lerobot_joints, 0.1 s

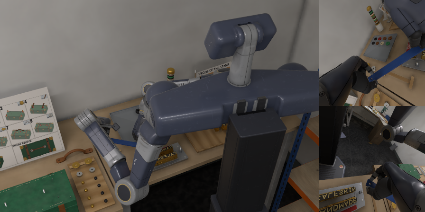R joints -27 68 -82 48 106 -77 -86, 290 228 948, 0 0 -100, -90 44 0, 8, tips 15 30 124, 15 62 125, 7 45 63, -10 43 56, -22 41 51. L joints 107 28 -72 103 58 -86 -50, 371 389 949, 1 0 -100, -89 45 -1, 8, tips 15 -31 124, 15 -62 125, 6 -45 62, -10 -43 56, -22 -42 50. Torso joints 685. Base. Camera -804 438 2147, 73 -17 -66, -23 -97 0
{"right_j1.pos": -26.6, "right_j2.pos": 68.4, "right_j3.pos": -81.7, "right_j4.pos": 48.4, "right_j5.pos": 105.9, "right_j6.pos": -76.6, "right_j7.pos": -86.1, "right_grip.pos": 8, "right_thumb_x.pos": 15.1, "right_thumb_y.pos": 30.1, "right_thumb_z.pos": 123.9, "right_index_x.pos": 15.4, "right_index_y.pos": 61.6, "right_index_z.pos": 125.0, "right_middle_x.pos": 6.9, "right_middle_y.pos": 44.6, "right_middle_z.pos": 62.9, "right_ring_x.pos": -10.3, "right_ring_y.pos": 42.9, "right_ring_z.pos": 55.7, "right_little_x.pos": -21.8, "right_little_y.pos": 41.5, "right_little_z.pos": 51.0, "left_j1.pos": 107.0, "left_j2.pos": 28.1, "left_j3.pos": -71.6, "left_j4.pos": 102.9, "left_j5.pos": 57.7, "left_j6.pos": -86.1, "left_j7.pos": -49.6, "left_grip.pos": 8, "left_thumb_x.pos": 15.3, "left_thumb_y.pos": -30.5, "left_thumb_z.pos": 124.0, "left_index_x.pos": 15.3, "left_index_y.pos": -62.1, "left_index_z.pos": 125.0, "left_middle_x.pos": 6.5, "left_middle_y.pos": -44.9, "left_middle_z.pos": 62.3, "left_ring_x.pos": -10.4, "left_ring_y.pos": -43.4, "left_ring_z.pos": 55.6, "left_little_x.pos": -22.0, "left_little_y.pos": -41.8, "left_little_z.pos": 50.5, "t1.pos": 684.8, "forward.pos": 0.0, "left.pos": 0.0, "turn_left.pos": 0.0}

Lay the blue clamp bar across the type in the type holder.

{"right_j1.pos": -27.4, "right_j2.pos": 70.4, "right_j3.pos": -81.4, "right_j4.pos": 46.0, "right_j5.pos": 107.4, "right_j6.pos": -83.9, "right_j7.pos": -94.3, "right_grip.pos": 0, "right_thumb_x.pos": 16.8, "right_thumb_y.pos": 44.2, "right_thumb_z.pos": 119.8, "right_index_x.pos": 17.5, "right_index_y.pos": 47.2, "right_index_z.pos": 119.9, "right_middle_x.pos": 6.9, "right_middle_y.pos": 44.1, "right_middle_z.pos": 63.2, "right_ring_x.pos": -10.1, "right_ring_y.pos": 42.4, "right_ring_z.pos": 55.8, "right_little_x.pos": -21.2, "right_little_y.pos": 40.8, "right_little_z.pos": 51.1, "left_j1.pos": 106.7, "left_j2.pos": 15.9, "left_j3.pos": -61.0, "left_j4.pos": 110.7, "left_j5.pos": 46.1, "left_j6.pos": -94.6, "left_j7.pos": -48.0, "left_grip.pos": 0, "left_thumb_x.pos": 16.2, "left_thumb_y.pos": -46.3, "left_thumb_z.pos": 119.2, "left_index_x.pos": 17.4, "left_index_y.pos": -48.5, "left_index_z.pos": 120.2, "left_middle_x.pos": 6.4, "left_middle_y.pos": -44.4, "left_middle_z.pos": 63.0, "left_ring_x.pos": -10.6, "left_ring_y.pos": -43.7, "left_ring_z.pos": 55.3, "left_little_x.pos": -21.3, "left_little_y.pos": -41.0, "left_little_z.pos": 51.1, "t1.pos": 685.3, "forward.pos": 0.0, "left.pos": 0.1, "turn_left.pos": 0.0}
